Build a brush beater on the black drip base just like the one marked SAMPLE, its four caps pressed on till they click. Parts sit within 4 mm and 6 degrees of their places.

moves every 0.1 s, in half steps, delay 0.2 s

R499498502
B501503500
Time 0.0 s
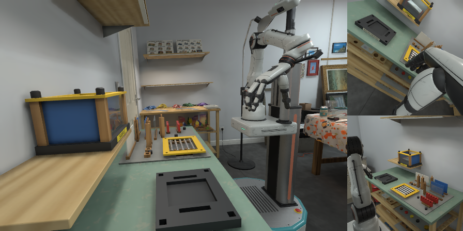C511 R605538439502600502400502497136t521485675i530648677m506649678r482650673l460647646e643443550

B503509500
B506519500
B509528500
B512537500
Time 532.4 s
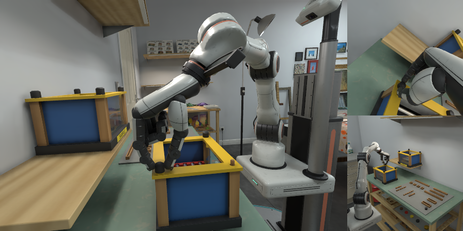C511 R488549337498600500400498497005t522549677i522586678m510564589r485561580l469559573e590492430

R502502502
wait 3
R500500504
R500498504
R500496502
hold
R502494502
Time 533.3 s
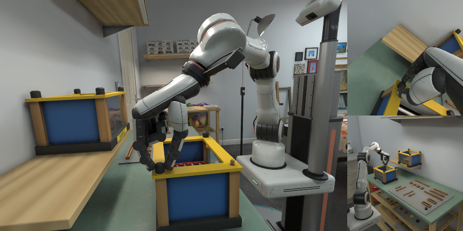C511 R488549337499600500400499497005t522549677i522586678m510564589r485561580l469559573e590492430

hold
hold
hold
hold
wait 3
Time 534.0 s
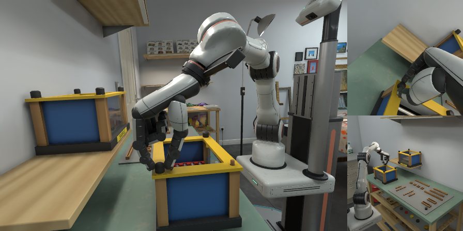C511 R488549337498600500400498497006t522548677i522587678m510564589r485561580l469559573e590492430

hold
R502498502
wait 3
Rt501505499i501495499
Rt499500500i500499500
Rt500499500i500501500
Rt500498500i500501500
Rt500498500i500502500
Rt500497500i499503500
Rt500492500i499507500m500499506r500497504l501498503
Rr501496505l501497505
Ri500502500m500497507r501496506l501497508
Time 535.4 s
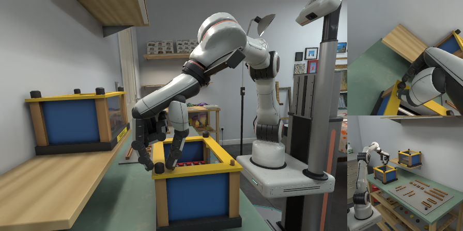C511 R488549337498600500400498497013t521543677i521592678m510563591r485560581l469559573e590492430

Rm499499508r500499508
Ri500499500m499500507l500499505
Rm499502505r500501505
Rm500500503r500500503l500500503
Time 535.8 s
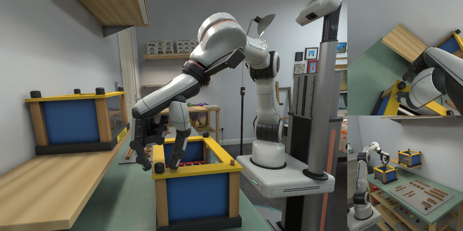C511 R488549337498600500400498497018t521538677i521595678m509561600r486556590l470556581e590492430

Rm500500503r500500502
hold
hold
R500482504m500501501
R500466506
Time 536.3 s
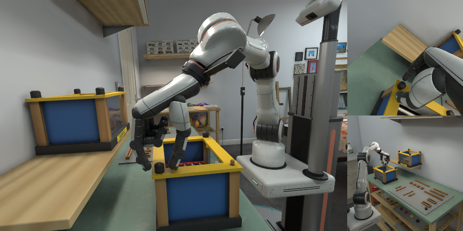C511 R488549337498600500400498497018t521538677i521595678m509561605r486557594l469555585e590492430

R504454522
R509456541
R511466567
R512482585
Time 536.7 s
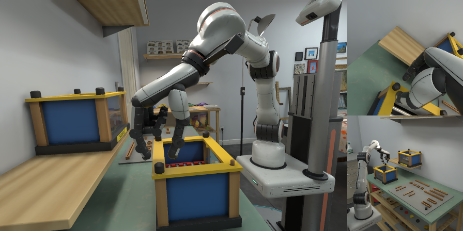C511 R488542340498600500400498497019t521538677i521595678m509562605r486557594l469555585e590491430

R511492593
R511496595
R509498596502500500500
R509498596
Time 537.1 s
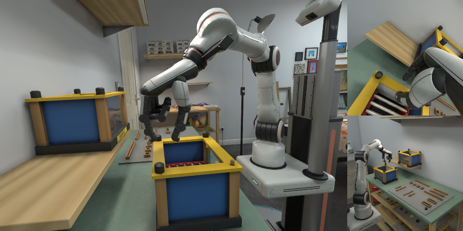C511 R491539360498600500400498497019t521538677i521595678m509562605r486557594l469555585e600483446

R509498594
R509498596
R509500596
R509498596
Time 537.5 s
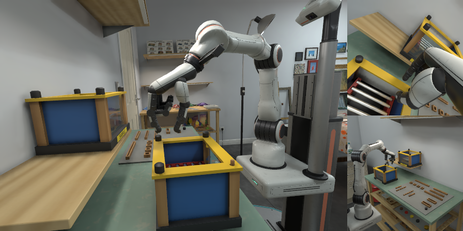C511 R493539381498600500400498497019t521538677i521595678m509562605r486557594l469555585e610480458

R509498596504502498500
R509498596
R509500596
R509500598
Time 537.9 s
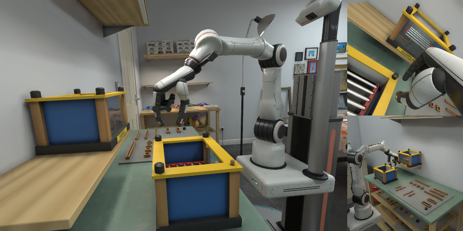C511 R494539401499600501400499497019t521538677i521595678m509562605r486557594l469555585e620480465

R509502594502504500500
R511506593502506500500
R511510593502508500500
R511512591502510498500
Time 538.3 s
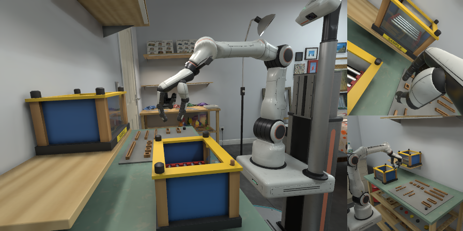C511 R496540422499600501400499499019t521538677i521595678m509562605r486557594l469555585e630480469

R511512591502512498500
R513514591502512500500
R515516593502514500500
R513518591502516500500
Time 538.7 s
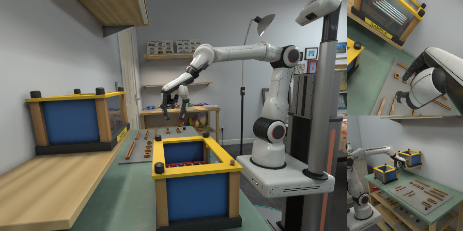C511 R498543442499600501400499507019t521538677i521595678m509562605r486557594l469555585e637481468

R511518589502516500500
R513520591502516500500
R513520593502516498500
R513522591504516498500
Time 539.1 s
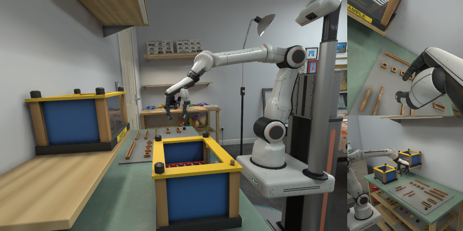C511 R500547460499600500401499517019t521538677i521595678m509562605r486557594l469555585e641482465

R513522591504516500500
R513522591502516500500
R513520591502516500500
R515522591504514500500
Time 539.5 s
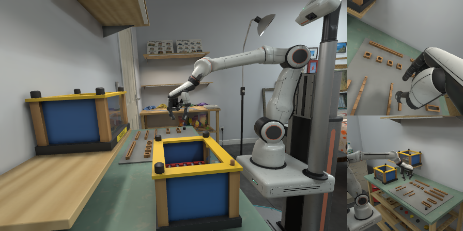C511 R503552482500600500405500530019t521538677i521595678m509562605r486557594l469555585e641482460

R517520589504514500500
R517518591502514500500
R517518591502516500500
R519518593502516500500
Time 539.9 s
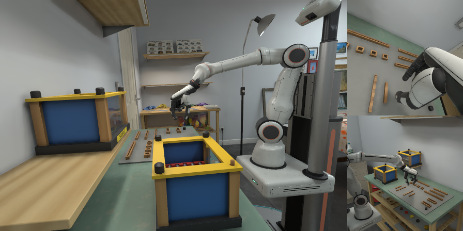C511 R506557502500600500408500539019t521538677i521595678m509562605r486557594l469555585e637482457

R521518591502516500500
R519518591504516500500
R517520593504516498500
R517522591502514498500
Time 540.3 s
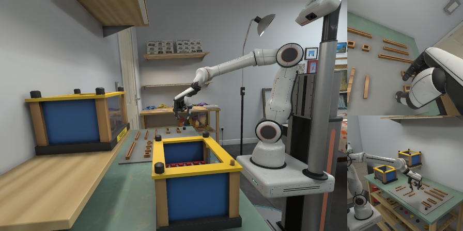C511 R510561523500600500413500550019t521538677i521595678m509562605r486557594l469555585e631481457

R515524589502514500500
R515526587504514500500
R512534583504512500500
R506540580502508500500
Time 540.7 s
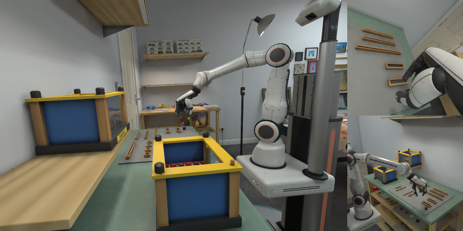C511 R513565540501600500418501558019t521538677i521595678m509562605r486557594l469555585e624480460

R503544566502504500500
R500542548
R498536530
R497528514
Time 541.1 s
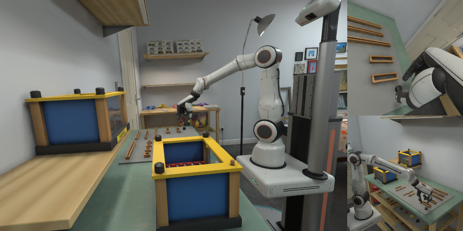C511 R514575557501600500421501562019t521538677i521595678m509562605r486557594l469555585e614480470

R498516504
hold
hold
hold
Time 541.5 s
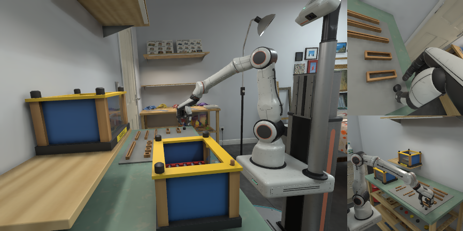C511 R514579560501600501421500562019t521538677i521595678m509562605r486557594l469555585e612480472

hold
hold
R498500496
hold
hold
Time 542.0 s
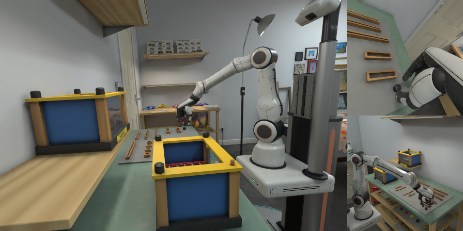C511 R514579559501600501421500562019t521538677i521595678m509562605r486557594l469555585e612480472

hold
Rt500502500i500498500
R502502498
R502504500500502500500
R502506500
R502508498
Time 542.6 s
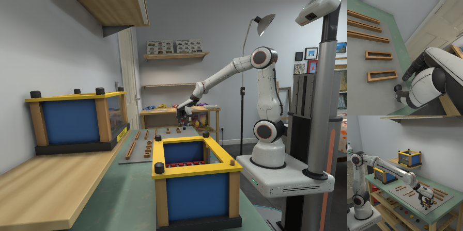C511 R514580559501600501422500562016t522540677i522594678m509562605r486557594l469555585e612480472

R502510498
R500512500
R500512500
R502512500
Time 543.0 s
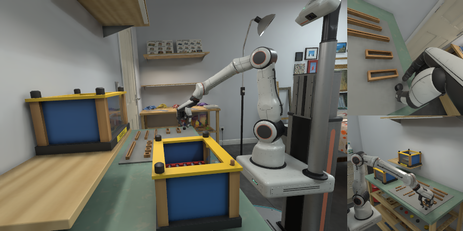C511 R514582559501600501422500562016t522540677i522594678m509562605r486557594l469555585e612480473

R502510498
R502508498
R500506498
R500506500
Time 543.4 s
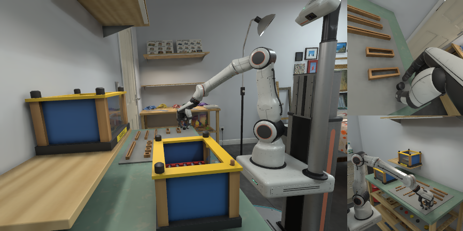C511 R514585559501600501422500562016t522540677i522594678m509562605r486557594l469555585e611480473

R500506500
hold
hold
hold
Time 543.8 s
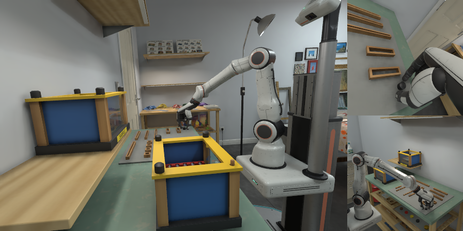C511 R514586559501600501422500562016t522540677i522594678m509562605r486557594l469555585e611480474

hold
Rt500500499
hold
R500498500
Ri500497500
Rt500503501i500494500
Ri500494500
Rt500504500i501494500
Rt500506500i501494500
Ri501494500
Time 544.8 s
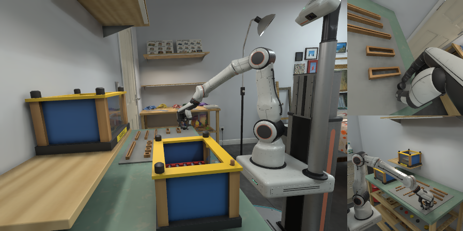C511 R514586559501600501422500562011t522543677i522588678m509562605r486557594l469555585e611480474

Rt500501499i500497499
R502500498t500505498i500494498m500500498r500500499l501500499
Rt500510497i501490497m500499495r500500496l501501496
Rt501512497i502489497
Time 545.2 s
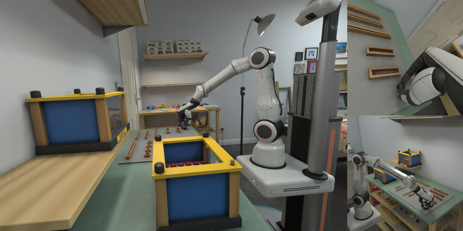C511 R514586559501600501422500562007t522544677i522584679m509562605r486557594l469555585e611480474

Rm500500495r500500496l501501496
Rt502513497i502489496m500500495r500500496l501501497
R500498498m500500496r500501496l501501497
R500496498m500500496r500501496l500501497
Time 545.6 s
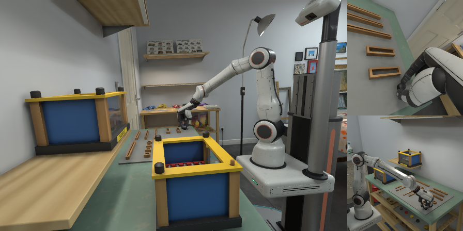C511 R514586559501600501422500562006t521545677i523583678m509562599r486557589l470557580e611480474

R500492500m500500496r500501496l500500497
R500490500m500500496r500501496l500500497
R500488500m500500496r499501496l500501497
R500486500
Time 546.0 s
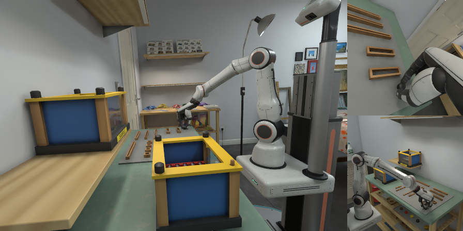C511 R514585559501600501422500562005t521546677i523583678m509562594r486558583l470558576e611480473

R502484500m500501497r499502498l500501498
R502486498
R500488498
R500488498
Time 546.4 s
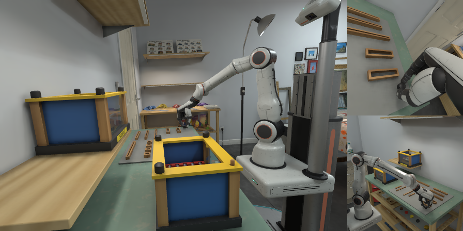C511 R514583559501600501422500562006t521546677i523583678m509562590r486559580l469559573e612480473

hold
hold
hold
R500488494502498500500
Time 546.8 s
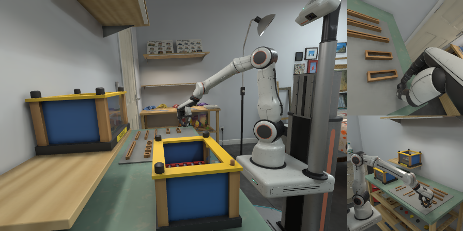C511 R514580559501600501422500562006t521546677i523583678m509563589r485560580l469559572e612480472

R497476486502496500500
R494462478500494500500
R492456469500492500500
R491456455500490500500
